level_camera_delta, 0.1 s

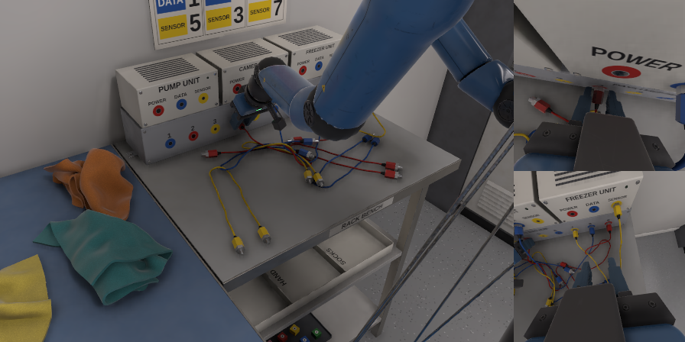R 275 414 1060, -30 85 43, 82 0 58, 32. L -33 574 1010, -33 82 47, 82 0 57, 29. Base. Camera 629, 1 59 81, 100 -2 0

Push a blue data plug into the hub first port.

R500507500 L500499500 B500500500
